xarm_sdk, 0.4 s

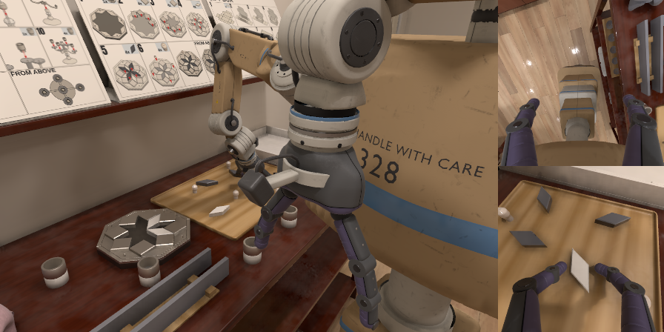R -154 -605 786, -53 -28 -80, -48 88 1, 42, tips 0 -30 146, 0 29 146. L 283 -32 1032, 0 0 -100, 0 -100 0, 126, tips 0 75 146, 0 -74 147. Base. Camera 513 140 1276, -59 -70 -40, -77 64 1
right.set_servo_cartesian([-153.9, -604.9, 785.6, 179.5, -37.2, -151.1])
right.set_gripper_position(286)
right.move_thumb(0.0, -30.1, 146.1)
right.move_index(0.0, 29.0, 146.2)
left.set_servo_cartesian([283.1, -31.6, 1032.2, -179.9, 0.1, 0.0])
left.set_gripper_position(850)
left.move_thumb(0.0, 74.6, 146.0)
left.move_index(0.0, -74.1, 146.5)
base.move(0.0, 0.0, 0.0)

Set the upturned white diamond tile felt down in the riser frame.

right.set_servo_cartesian([-154.4, -607.0, 786.2, 179.9, -18.0, -151.0])
right.move_thumb(0.0, -30.0, 146.0)
right.move_index(0.0, 29.4, 146.1)
left.set_servo_cartesian([283.5, -31.7, 1032.2, -179.8, 0.1, 0.0])
